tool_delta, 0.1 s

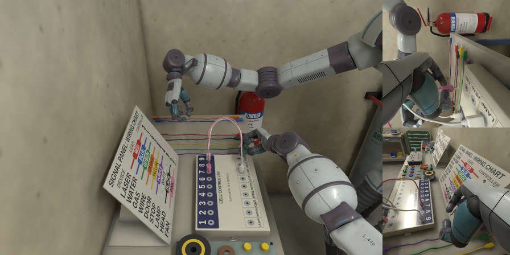R -37 581 918, 41 88 -23, -49 0 -87, 9, tips 24 37 133, 26 79 136, 9 54 92. L 167 665 829, -81 54 25, -23 10 -97, 1, tips 24 -42 133, 27 -72 135, 9 -56 78. Base. Camera 761, -2 56 83, 100 3 0

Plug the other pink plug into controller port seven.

R500500500500500500499t500500500i500500500m500500500 L511504509500504500499t501492497i501508496m500500501 B500500500
